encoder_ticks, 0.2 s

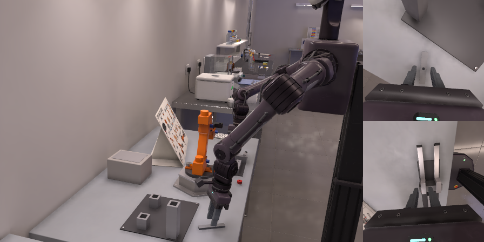R joints 50 53 -80 95 -63 -16 28, 413 -219 875, -2 17 -99, -100 -8 0, 26. L joints 71 74 -123 98 -32 -19 -38, 359 429 835, 15 9 -98, 56 -83 1, 36. Torso joints 878. Base. Camera 98 1473 1525, 34 -90 -29, -93 -36 4
2614,2654,1142,3125,1330,1867,2364,26,2856,2892,647,3159,1679,1833,1614,36,878,0,0,2048

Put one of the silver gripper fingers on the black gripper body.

2612,2652,1141,3120,1334,1866,2360,26,2853,2888,646,3157,1681,1833,1617,39,878,0,0,2048
